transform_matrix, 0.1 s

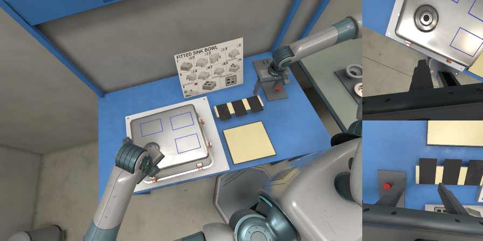R 478 -302 150, 0 1 -100, 45 89 1, 86. L 400 398 310, 0 0 -100, 24 -97 0, 0. Base. Camera 219 279 1018, 40 -11 -91, -53 -84 -13
right matrix: -0.891 0.454 -0.001 0.478 0.454 0.891 0.007 -0.302 0.004 0.005 -1.000 0.150; gripper: 0.086
left matrix: 0.971 0.239 0.000 0.400 0.239 -0.971 0.004 0.398 0.001 -0.004 -1.000 0.310; gripper: 0.000
base: 0.000 0.000 0.000

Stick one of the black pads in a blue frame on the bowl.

right matrix: -0.891 0.454 -0.002 0.479 0.454 0.891 0.002 -0.299 0.003 0.001 -1.000 0.150
left matrix: 0.971 0.239 0.000 0.400 0.239 -0.971 -0.001 0.401 0.000 0.001 -1.000 0.308
base: 0.014 0.051 0.041
